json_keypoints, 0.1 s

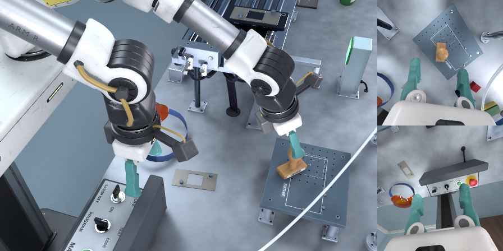R 434 -75 1063, 0 0 -100, 0 -100 0, 72. L 639 149 969, 25 20 -95, 60 -80 -1, 72. Camera 640 -423 1566, -24 65 -72, 95 32 -3
{"right": {"points": [434.1, -74.8, 1182.9, 434.0, -29.0, 1062.8, 434.0, -121.0, 1062.9]}, "left": {"points": [608.5, 125.1, 1082.2, 666.1, 112.4, 968.0, 611.2, 186.1, 969.1]}}

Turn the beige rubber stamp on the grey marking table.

{"right": {"points": [433.8, -74.8, 1183.0, 433.7, -28.9, 1062.9, 433.8, -120.9, 1063.0]}, "left": {"points": [614.4, 123.6, 1080.1, 675.0, 112.6, 967.3, 618.7, 185.3, 967.4]}}
